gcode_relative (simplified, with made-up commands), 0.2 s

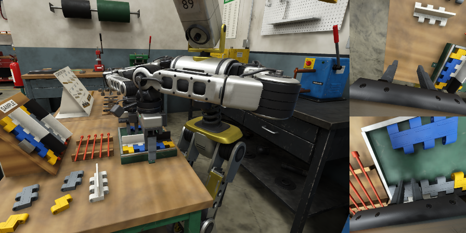R 324 -139 46, 0 0 -100, -91 41 0, 18. L 426 136 131, 0 0 -100, -42 -91 0, 52. Base. Camera 706 540 412, -64 -69 -34, -74 67 2

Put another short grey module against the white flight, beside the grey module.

T1 G91 G1 X0.3 Y0.9 Z-0.2 A0.0 B0.0 C0.0 S0.5
